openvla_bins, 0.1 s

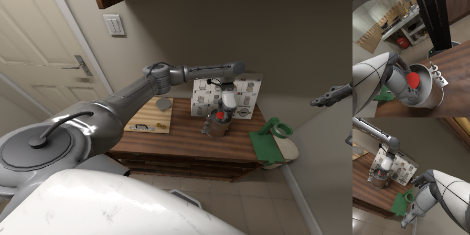R 401 4 301, 0 63 78, 18 -76 62, 104, tips 9 -10 133, 25 112 135, 7 113 135, -11 113 131. L 251 -9 659, 0 63 78, -17 -77 62, 29, tips 13 -18 134, 16 -78 135, 7 -49 67, -12 -47 60. Base. Head 25 51. Camera 660, 0 -63 -78

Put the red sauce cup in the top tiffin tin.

128 128 128 128 128 128 255 128 128 128 128 128 128 128 128 128 128 128 128 128 131 131 128 128 128 34 128 128 128 128 128 128 128 128 128 128 128 128 128 128 128 128 128
